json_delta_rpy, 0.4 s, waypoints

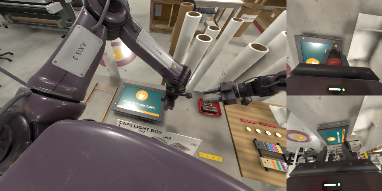R 517 -187 1175, -6 71 -71, -100 -8 1, 47. L 422 -3 1085, 0 0 -100, -98 -19 0, 30. Base. Head 23 57. Camera 122 24 1631, 49 21 -84, 39 -92 0

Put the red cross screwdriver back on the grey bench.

{"right": {"position": {"x": 0.0, "y": 0.1, "z": 0.1}, "rotation": {"roll": -0.1, "pitch": 0.0, "yaw": 0.0}}, "left": {"position": {"x": 0.8, "y": 1.0, "z": 18.1}, "grip": 0.00}, "base": {"forward": 0.1, "left": 0.1, "turn_left": 0.0}}
